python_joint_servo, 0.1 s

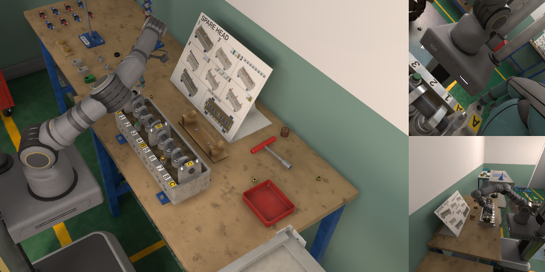R joints 24 56 77 73 -25 114 -129, 407 129 176, 0 0 -100, -100 0 0, 45, tips 13 1 105, 13 78 107, 5 38 53. Torso joints 486. Base. Camera -20 -934 1101, 39 58 -72, 84 -55 2
arm.servo_j([0.426, 0.969, 1.346, 1.282, -0.445, 1.993, -2.255])
arm.gripper.move(0.045)
arm.move_thumb(0.013, 0.001, 0.105)
arm.move_index(0.013, 0.078, 0.107)
arm.move_middle(0.005, 0.038, 0.053)
torso.move(0.486)
base.move(0.000, 0.000, 0.000)

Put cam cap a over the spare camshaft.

arm.servo_j([0.424, 0.978, 1.338, 1.289, -0.453, 1.980, -2.259])
arm.gripper.move(0.029)
arm.move_thumb(0.014, 0.018, 0.105)
arm.move_index(0.014, 0.063, 0.108)
